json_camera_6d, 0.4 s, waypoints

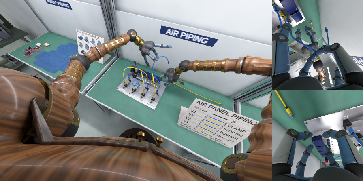R 294 -104 931, -21 26 94, -98 -11 -18, 56, tips 0 -38 178, 37 0 179, 0 38 177, -37 0 178. L 192 -284 808, 79 45 41, 14 -79 60, 0, tips 0 7 163, 116 0 177, -1 -10 165, -129 0 171. Base. Camera 870, 0 -50 -86
{"right": {"position": [0.294, -0.104, 0.931], "rotation": [-0.056, 0.959, -0.277, -0.977, -0.110, -0.184], "gripper": 0.056, "thumb": [0.000, -0.038, 0.178], "index": [0.037, 0.000, 0.179], "middle": [0.000, 0.038, 0.177], "ring": [-0.037, 0.000, 0.178]}, "left": {"position": [0.192, -0.284, 0.808], "rotation": [-0.595, 0.412, 0.690, 0.143, -0.790, 0.596], "gripper": 0.000, "thumb": [0.000, 0.007, 0.163], "index": [0.116, 0.000, 0.177], "middle": [-0.001, -0.010, 0.165], "ring": [-0.129, 0.000, 0.171]}, "base": [0.000, 0.000, 0.000]}

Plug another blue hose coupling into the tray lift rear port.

{"right": {"position": [0.366, -0.119, 0.911], "rotation": [0.046, 0.964, -0.261, -0.983, -0.003, -0.184], "gripper": 0.058, "thumb": [0.000, -0.038, 0.178], "index": [0.038, 0.000, 0.179], "middle": [0.000, 0.039, 0.179], "ring": [-0.038, 0.000, 0.178]}, "left": {"position": [0.199, -0.278, 0.797], "rotation": [-0.565, 0.319, 0.761, 0.274, -0.797, 0.538], "gripper": 0.000, "thumb": [0.000, -0.012, 0.146], "index": [0.116, 0.000, 0.177], "middle": [0.000, 0.019, 0.137], "ring": [-0.130, 0.000, 0.171]}, "base": [0.000, 0.000, 0.000]}
